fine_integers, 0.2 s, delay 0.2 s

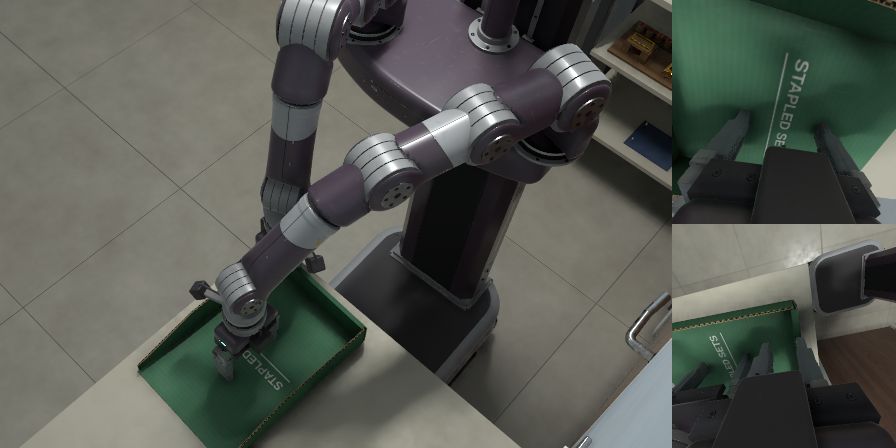R 425 -47 938, 0 0 -100, -100 8 0, 35. L 567 -6 875, 0 0 -100, 100 -3 0, 94. Base. Camera 964 441 2192, -44 -32 -84, -65 76 5
42517,-4747,93791,21263,-23113,14,3524,56657,-645,87476,-22574,-21828,-20,9378,0,0,0

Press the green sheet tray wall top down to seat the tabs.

42732,-5650,94829,21252,-23109,0,6882,56639,-550,87882,-22547,-21811,-30,9400,10,1,1
